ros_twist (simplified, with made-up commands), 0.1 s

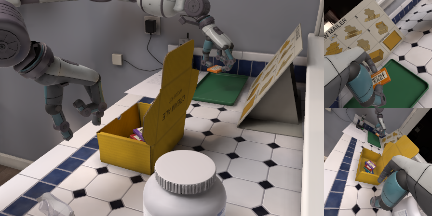R 737 -103 167, 3 8 -100, 33 94 8, 31, tips 21 22 154, 22 93 154, 9 54 93. L 826 596 99, 1 0 -100, -97 26 -1, 24, tips 25 -27 133, 26 -88 136, 9 -56 79. Base. Camera 1148 -580 474, -39 82 -41, 90 43 0

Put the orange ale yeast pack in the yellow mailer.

right_twist: {linear: {x: 0.000, y: 0.000, z: 0.000}, angular: {x: 0.00, y: 0.00, z: 0.00}}
right_gripper: {position: 0.031}
right_thumb: {thumb_x: 0.000, thumb_y: 0.000, thumb_z: 0.000}
right_index: {index_x: 0.000, index_y: 0.000, index_z: 0.000}
right_middle: {middle_x: 0.000, middle_y: 0.000, middle_z: 0.000}
left_twist: {linear: {x: -0.064, y: -0.268, z: 0.049}, angular: {x: 0.01, y: -0.01, z: -0.45}}
left_gripper: {position: 0.009}
left_thumb: {thumb_x: 0.000, thumb_y: 0.000, thumb_z: 0.000}
left_index: {index_x: 0.000, index_y: 0.000, index_z: 0.000}
left_middle: {middle_x: 0.000, middle_y: 0.000, middle_z: 0.000}
cmd_vel: {linear: {x: 0.000, y: 0.000}, angular: {z: 0.00}}
